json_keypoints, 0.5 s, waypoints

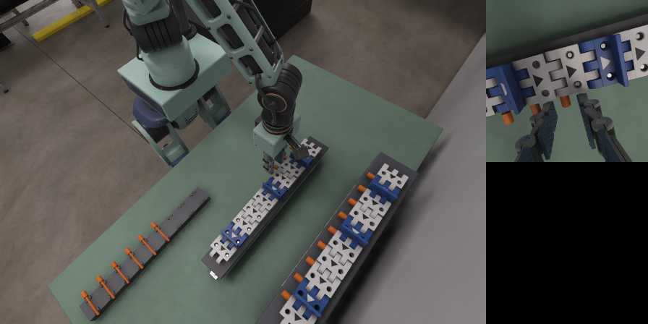R 412 -7 89, -1 0 -100, 1 -100 0, 30. Base. Camera 598 -273 708, -36 30 -88, 74 66 -8
{"arm": {"points": [412.4, -6.6, 208.5, 411.6, 18.5, 88.5, 411.9, -31.9, 88.5]}, "base": [0.0, 0.0, 0.000]}

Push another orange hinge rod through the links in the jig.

{"arm": {"points": [362.9, -86.6, 242.8, 362.2, -61.6, 122.8, 362.6, -111.9, 122.8]}, "base": [-0.2, -0.2, 0.000]}
